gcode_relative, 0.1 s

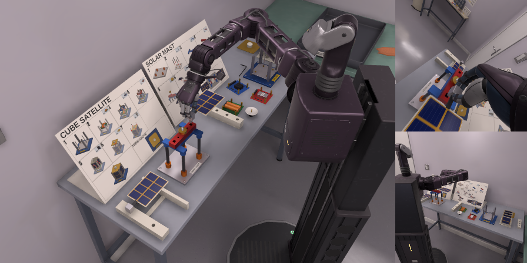R 429 -157 225, 0 0 -100, 51 86 0, 15, tips 13 25 104, 20 53 105, 6 52 105, -9 35 47, -18 35 43. Base. Camera 347 788 1099, 4 -70 -71, -100 -6 0

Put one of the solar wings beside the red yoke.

G91 G1 X0.4 Y1.6 Z-1.5 A-0.9 B0.4 C0.0 S0.0
